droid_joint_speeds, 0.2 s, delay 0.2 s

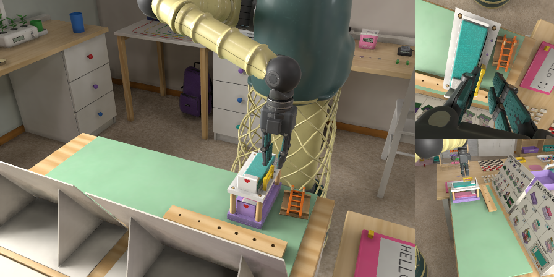R joints 107 9 73 92 105 74 -106, 712 186 196, 4 2 -100, -8 100 2, 26. Torso joints 606. Camera 1536 445 774, -74 -42 -52, -49 87 -1

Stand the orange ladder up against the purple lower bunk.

[0.17, -0.20, -0.12, 0.63, -0.58, -0.27, 0.76, 0.54, -0.001]
